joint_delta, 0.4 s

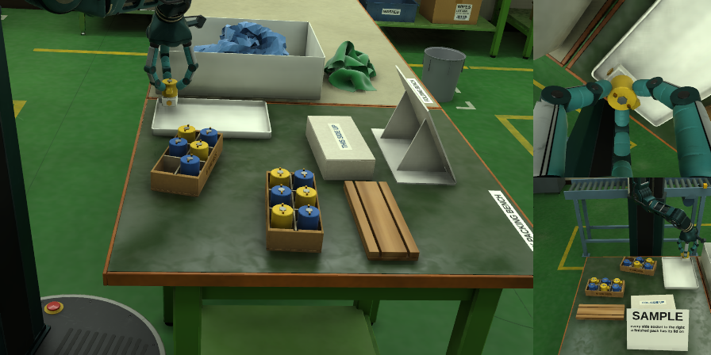R joints -55 -4 95 36 -73 112, 207 288 71, 1 0 -100, 46 -89 0, 28, tips 0 -22 151, 19 11 151, -20 11 151. Torso joints 842. Base. Camera 570 -986 586, -9 87 -49, 99 14 7

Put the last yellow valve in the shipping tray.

R549504590527347445485t500509496i487493494m513493493
